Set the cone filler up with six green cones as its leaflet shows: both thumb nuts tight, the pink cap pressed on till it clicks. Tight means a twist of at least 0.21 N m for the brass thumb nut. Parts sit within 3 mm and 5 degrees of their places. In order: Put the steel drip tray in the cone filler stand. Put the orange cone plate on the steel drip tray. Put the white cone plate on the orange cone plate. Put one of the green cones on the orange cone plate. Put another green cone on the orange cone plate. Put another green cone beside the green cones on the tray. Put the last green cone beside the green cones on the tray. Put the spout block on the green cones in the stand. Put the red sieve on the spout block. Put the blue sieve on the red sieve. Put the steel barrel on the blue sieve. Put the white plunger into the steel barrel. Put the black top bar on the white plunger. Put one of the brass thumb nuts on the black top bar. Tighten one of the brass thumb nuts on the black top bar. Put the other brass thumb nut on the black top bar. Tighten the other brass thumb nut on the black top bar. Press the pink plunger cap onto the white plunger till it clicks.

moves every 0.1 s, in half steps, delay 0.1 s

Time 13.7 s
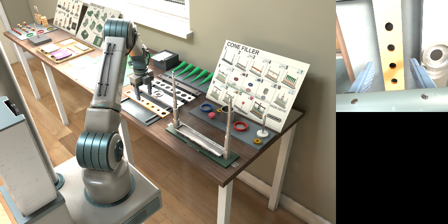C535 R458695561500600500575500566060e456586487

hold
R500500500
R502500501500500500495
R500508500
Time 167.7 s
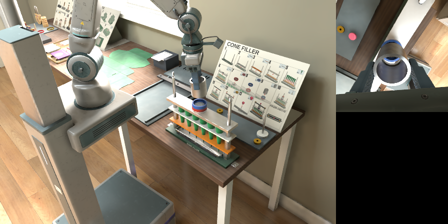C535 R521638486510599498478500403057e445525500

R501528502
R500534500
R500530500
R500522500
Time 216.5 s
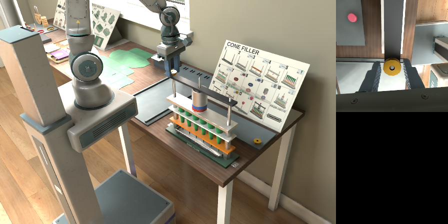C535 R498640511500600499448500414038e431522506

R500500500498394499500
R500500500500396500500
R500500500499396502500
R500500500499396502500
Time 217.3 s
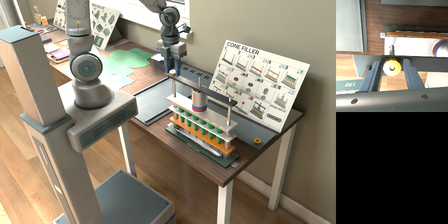C535 R498640513501600500587499450038e431522506

R500498500500396500500
R500498500500396500500
R500500500500396500500
R500500500500396500500
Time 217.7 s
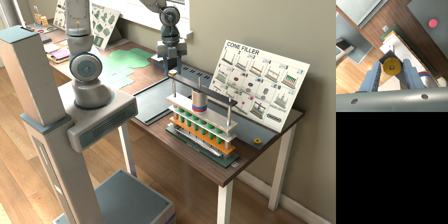C535 R497640513500600501596499526038e431522505

R500500500500396500500
R500500500500396500500
R500500500500396500500
R500500500500418500500
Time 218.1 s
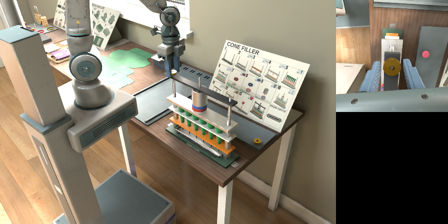C535 R496640513500600501549500587038e431522505

R500500500500460500500
hold
hold
hold
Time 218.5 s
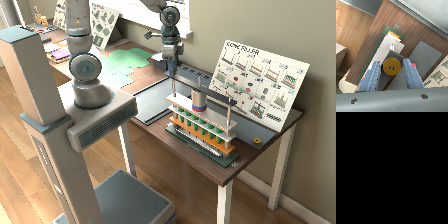C535 R496640512499600501524500597038e432522505

hold
hold
R500502500
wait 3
R500500500500544500462
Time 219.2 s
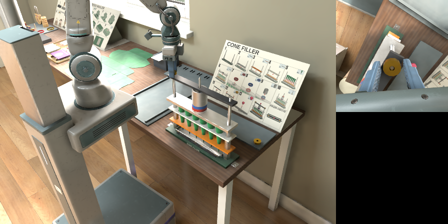C535 R496640512499600501524500597038e432522505

R500500500500588500500
R500500500500602500500
R500500500500602500500
R500500500500604500500
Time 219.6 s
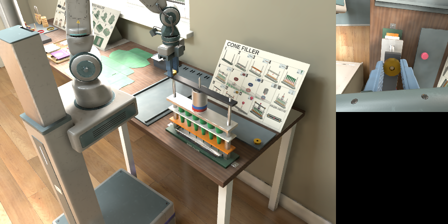C535 R496640513500600501575500566027e432522506

R500500500500604500500
R500500500500604500500
R500500500500604500500
R500500500498604499500
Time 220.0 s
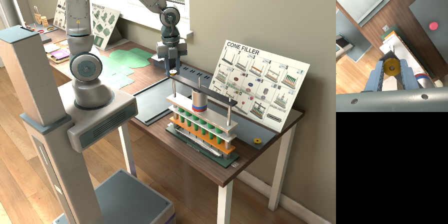C535 R497640513500600501600500493027e432522506

R500500500498602499500
R500500500500602500500
R500500500500604500500
R500500500500604500500
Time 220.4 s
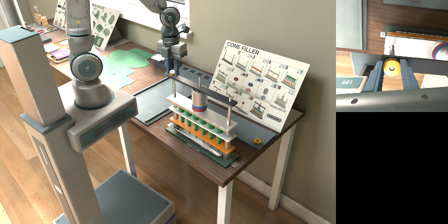C535 R498640513501600500566500425027e432522506

R500500500500604500500
R500500500500604500500
R500500500498604499500
R500500500498604499500
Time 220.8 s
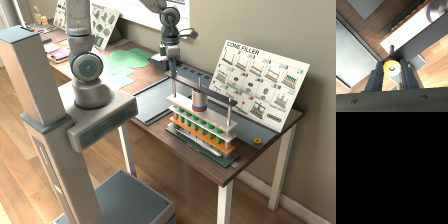C535 R499640512500600499493500400027e432522506

R500500500500602500500
R500500500500602500500
R500500500500604500500
R500500500500604500500
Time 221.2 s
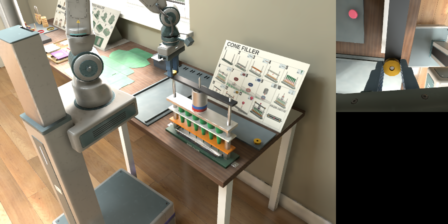C535 R498640511500600499425499434027e432522506

R500500500500604500500
R500500500500604500500
R500500500500604500500
R500500500500604500500
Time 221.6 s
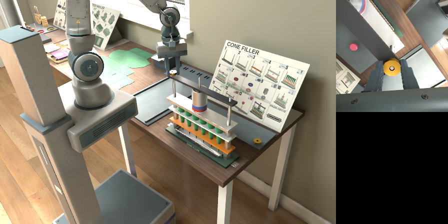C535 R497640510499600499400499507027e432522507

R500500500500602500500
R500500500500602500500
R500500500500596500500
R500500500500560500500
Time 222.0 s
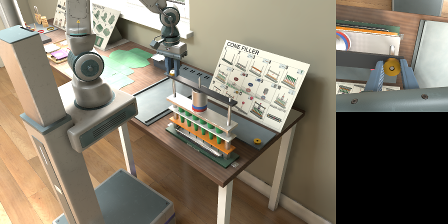C535 R496640511499600500434499575027e432522507

R500500500498522499500
hold
hold
R500500500500500500515
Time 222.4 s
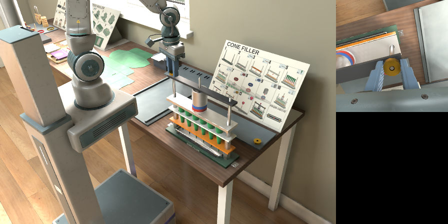C535 R496640511499600500448499586027e432522507

R500500500500500500511
hold
hold
R500500500498492499500
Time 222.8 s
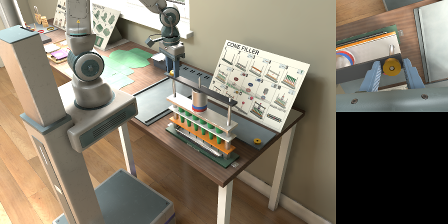C535 R496640511499600500449499586038e432522507

R500500500498456499500
R500500500500418500500
R500500500500400500500
R500500500500396500500
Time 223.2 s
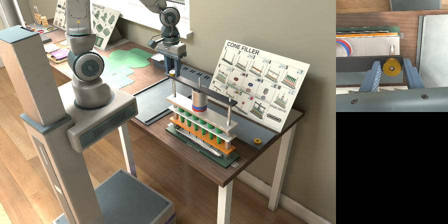C535 R496640511500600499418500557038e432522507

R500500500500396500500
R500500500499398502500
R500500500499396502500
R500500500500396500500
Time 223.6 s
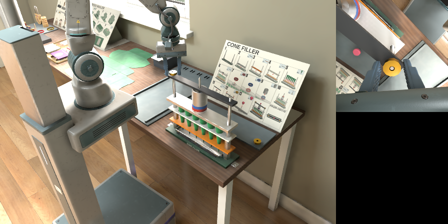C535 R497640510500600499402499482038e432522507

R500500500500398500500
R500498500500398500500
R500500500499396502500
R500500500499396502500
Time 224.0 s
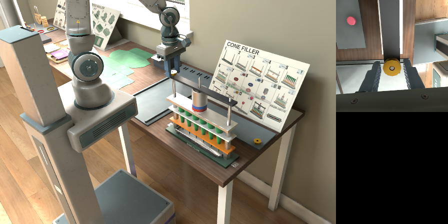C535 R498640511501600499443500418038e432522506

R500500500500396500500
R500500500500396500500
R500500500500398500500
R501500498500398500500
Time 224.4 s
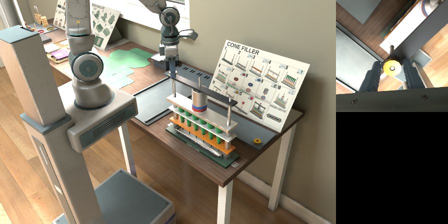C535 R499640512501600499518499402038e432522506

R500500500500396500500
R500500500500396500500
R500500500500396500500
R500500500500396500500
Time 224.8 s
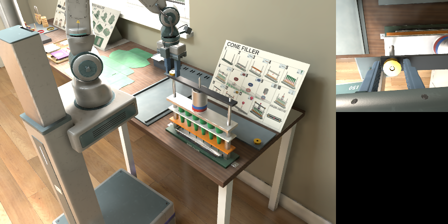C535 R498640513501600500582499443038e432522506

R500500500498398499500
R500500500498398499500
R500500500500396500500
R500500500500404500500
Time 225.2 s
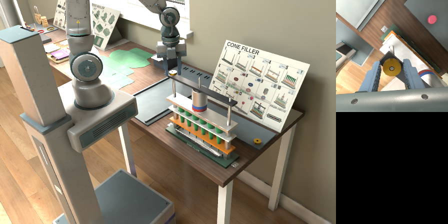C535 R497640513501600500598499518038e432522506

R500500500500440500500
hold
hold
hold
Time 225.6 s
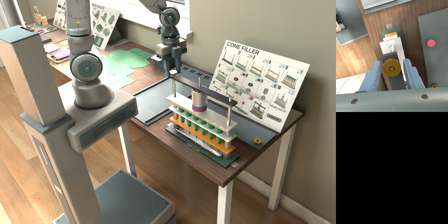C535 R496640513500600501585499552038e432522506

R500500500500500500462
hold
hold
hold
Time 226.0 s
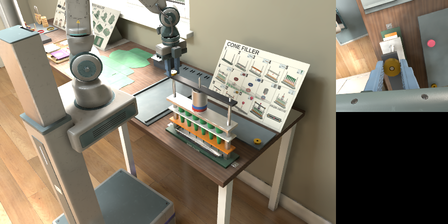C535 R496640513500600501585499552027e432522506

R500500500500524500500
R500500500500566500500
R500500500500594500500
R500500500500602500500
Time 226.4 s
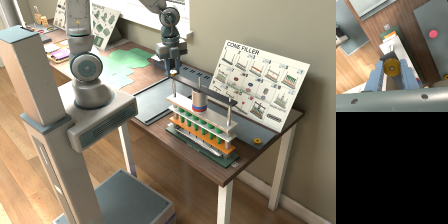C535 R497640513501600500599499512027e432522506

R500500500500602500500
R500500500500602500500
R500500500500602500500
R500500500500604500500
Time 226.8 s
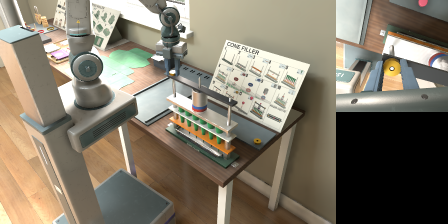C535 R498640513501600500579499439027e432522506

R500500500500604500500
R500500500500604500500
R500500500500602500500
R500500500500602500500
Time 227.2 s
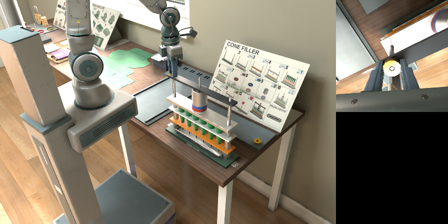C535 R499640512500600499513499401027e432522506

R500500500501604498500
R500500500501604498500
R500500500500604500500
R500500500500602500500
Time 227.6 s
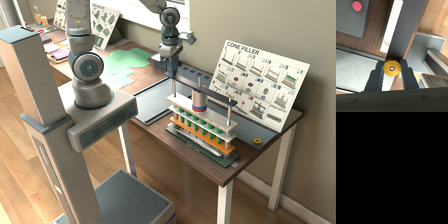C535 R498640511500600499439499421027e432522507

R500500500501602498500
R500500500501604498500
R500500500500604500500
R500500500501604498500
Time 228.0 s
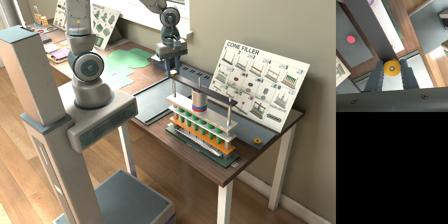C535 R497640510499600499401499487027e432522507

R500500500501604498500
R500500500500602500500
R500500500500590500500
R500500500500572500500
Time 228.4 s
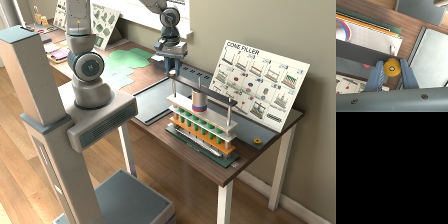C535 R496641511499600500418499557027e432522507

R500500500500558500500
R500498500498554499500
R500498500498540499500
R500498500500518500500
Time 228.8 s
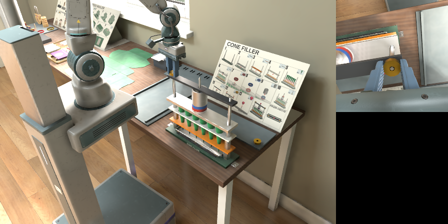C535 R496641511499600500446499584027e432522507

hold
hold
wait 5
R500496500498502499515
R500496500498502499511
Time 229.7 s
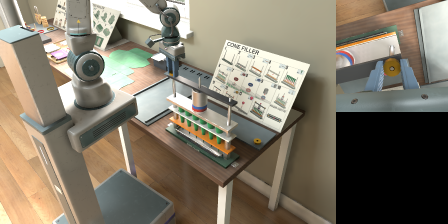C535 R496641511499600500448499585027e432522507

R500498500500500500500
hold
R500500500500476500500
R500500500500434500500
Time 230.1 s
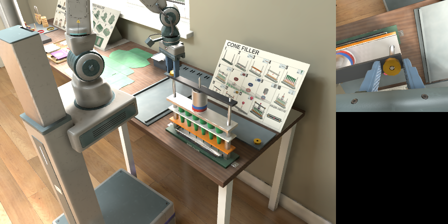C535 R496640511499600500446500584038e432522507

R500500500500406500500
R500500500500398500500
R500500500500398500500
R500500500500396500500
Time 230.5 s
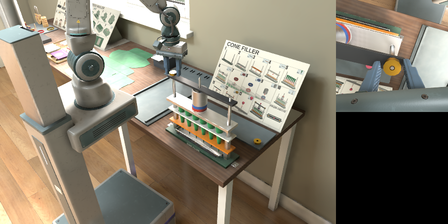C535 R497640510499600499405500531038e432522507

R500500500500396500500
R500500500500398500500
R500500500500420500500
R500500500499462502500
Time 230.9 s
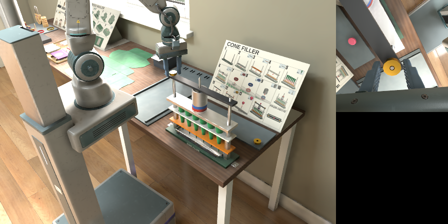C535 R498640511500600499410500457038e431522507

hold
R500500500500500500500
hold
hold
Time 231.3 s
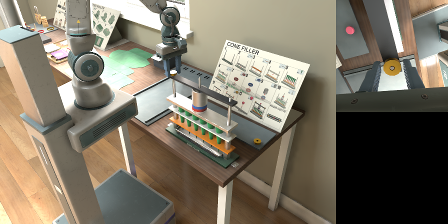C535 R498640511500600499415499448038e432522507

hold
hold
R500502500
hold
hold
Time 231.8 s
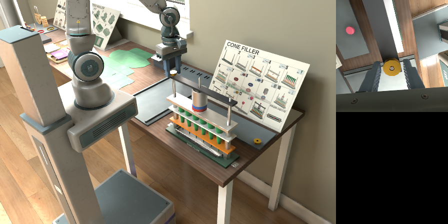C535 R498640511500600499414499448038e432522507

hold
R500500500500500500462
hold
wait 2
R500500500500512500500
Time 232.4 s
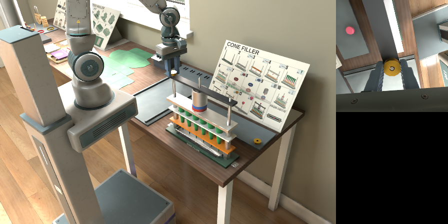C535 R498641511500600499414499448027e432522507

R500500500500532500500
R500500500500546500500
R500500500500552500500
R500500500500552500500
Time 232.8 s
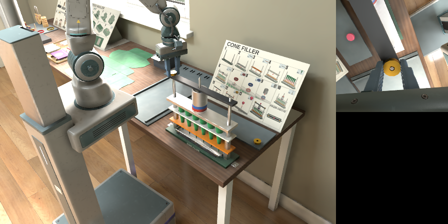C535 R498641510500600499404499472027e432522507

R500500500500552500500
R500500500500552500500
R500500500500552500500
R500500500500544500500
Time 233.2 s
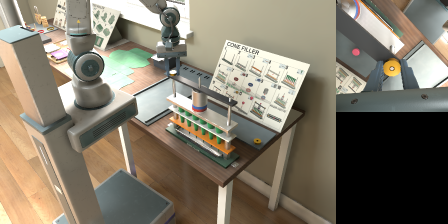C535 R497641510499600499401499510027e432522507

R500500500500484500500
hold
hold
R500500500500498500500
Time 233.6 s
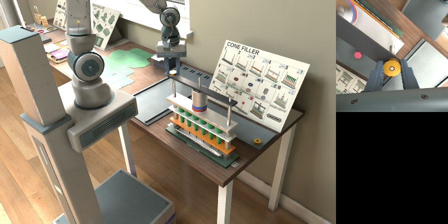C535 R497641510499600499400499509027e432522507

hold
R500500500500502500500
R500500500500510500500
R500500500500514500500
hold
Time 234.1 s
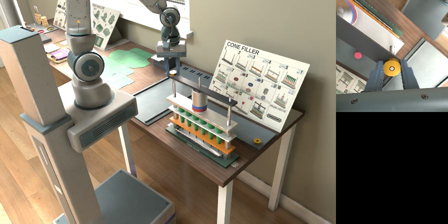C535 R497641510499600499401499513027e432522507

hold
R500500500500504500515
R500500500500504500514
hold
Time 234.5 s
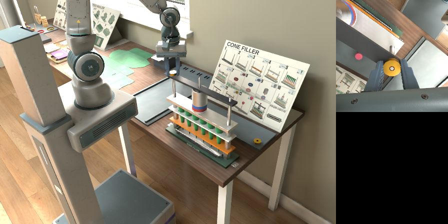C535 R497641510499600499401499515041e432522507

hold
hold
hold
R500488500
R502476501
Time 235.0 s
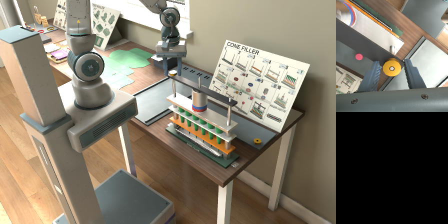C535 R497640510499600499401499515041e431522507

R513464498
R526460495
R542468491500496500500
R556478487500492500500
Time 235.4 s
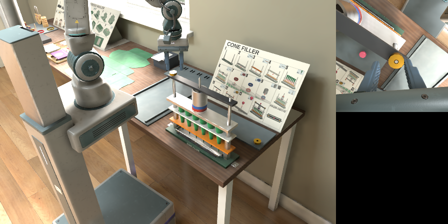C535 R501633510499600499401500515041e431522506

R563490483500482500500
R566500482500472500500
R571512477500462500500
R579522473500454500500
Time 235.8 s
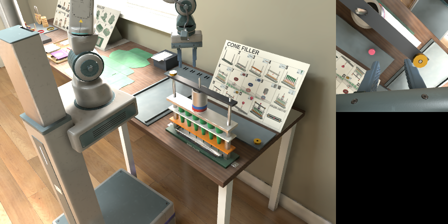C535 R515631506499600499400499499041e443525511

R584534470500450500500
R586542471501450498500
R584552468501454498500
R583558466500456500500
